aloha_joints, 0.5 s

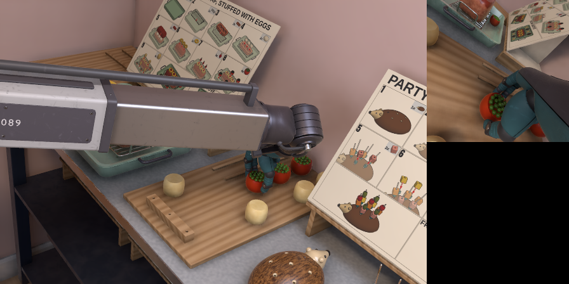R joints 13 82 254 37 -84 -100, 770 -56 40, 5 -1 -100, 17 99 0, 44, tips 15 16 122, 24 76 123, 6 75 123, -8 28 68, -17 30 58. Torso joints 704. Base. Camera 82 -802 731, 51 69 -52, 84 -53 12
[0.233, 1.429, 0.254, 0.654, -1.459, -1.737, 0.48, 0.015, 0.016, 0.122, 0.024, 0.076, 0.123, 0.006, 0.075, 0.123, -0.008, 0.028, 0.068, -0.017, 0.030, 0.058, 0.704, 0.000, 0.000, 0.000]

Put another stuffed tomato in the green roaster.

[0.234, 1.452, 0.251, 0.652, -1.478, -1.723, 0.32, 0.016, 0.027, 0.120, 0.023, 0.069, 0.123, 0.006, 0.070, 0.121, -0.008, 0.029, 0.063, -0.016, 0.031, 0.058, 0.704, 0.000, 0.000, 0.000]
